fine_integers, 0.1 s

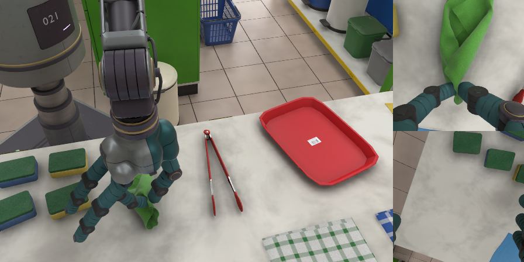R 522 -663 276, 0 0 -100, 34 94 0, 202, tips 0 -119 232, 37 116 235, 0 116 235, -37 116 235. L 757 -312 79, 0 0 -100, 51 86 0, 0, tips 0 13 232, 37 -164 206, 0 -15 235, -37 -164 206. Camera 1102 -658 797, -37 58 -72, 85 53 0
52232,-66328,27606,5408,30943,34,20170,0,-11914,23203,3685,11642,23470,0,11643,23470,-3685,11643,23469,75669,-31194,7943,8340,30269,18,0,0,1258,23248,3685,-16383,20596,0,-1494,23483,-3685,-16363,20612

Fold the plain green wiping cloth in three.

52218,-66320,27614,5409,30941,38,20170,0,-11900,23209,3685,11633,23473,0,11633,23473,-3685,11633,23473,75450,-31093,8712,8341,30272,23,0,0,-1313,21888,3685,-16429,20601,0,2474,21415,-3685,-16354,20566
